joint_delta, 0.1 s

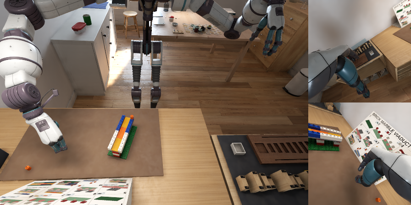R joints 92 56 -95 74 102 -37 -24, 813 -400 105, -1 1 -100, 83 56 0, 8, tips 21 38 153, 23 78 155, 9 54 93. L joints 9 60 45 127 71 -100 14, 455 544 413, 0 0 -100, -100 0 0, 119, tips 21 13 152, 30 -130 154, 6 -130 154. Torso joints 529. Base. Camera 1140 -51 748, -66 9 -74, 6 100 6

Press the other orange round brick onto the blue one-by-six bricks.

R495492496438513517507501t500500500i500500500m500500500 L500500499500500500500500 B500500500
